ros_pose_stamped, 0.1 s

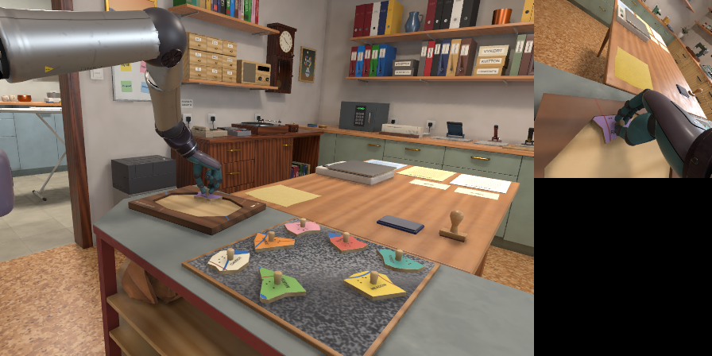R 719 131 44, 3 1 -100, 87 -48 2, 5, tips 15 35 124, 23 54 125, 6 56 125, -10 43 56, -22 42 51. Camera -14 -565 330, 82 53 -24, 55 -83 5
pose: {position: {x: 0.7190, y: 0.1313, z: 0.0436}, orientation: {x: 0.861, y: 0.508, z: 0.017, w: 0.002}}
gripper: {position: 0.0046}
thumb: {thumb_x: 0.0151, thumb_y: 0.0354, thumb_z: 0.1240}
index: {index_x: 0.0235, index_y: 0.0539, index_z: 0.1255}
middle: {middle_x: 0.0060, middle_y: 0.0560, middle_z: 0.1247}
ring: {ring_x: -0.0100, ring_y: 0.0431, ring_z: 0.0558}
little: {little_x: -0.0218, little_y: 0.0417, little_z: 0.0510}

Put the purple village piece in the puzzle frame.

pose: {position: {x: 0.7198, y: 0.1319, z: 0.0396}, orientation: {x: 0.858, y: 0.514, z: 0.013, w: 0.003}}
gripper: {position: 0.0000}
thumb: {thumb_x: 0.0181, thumb_y: 0.0467, thumb_z: 0.1203}
index: {index_x: 0.0210, index_y: 0.0437, index_z: 0.1214}
middle: {middle_x: 0.0059, middle_y: 0.0527, middle_z: 0.1234}
ring: {ring_x: -0.0104, ring_y: 0.0426, ring_z: 0.0558}
little: {little_x: -0.0212, little_y: 0.0409, little_z: 0.0517}
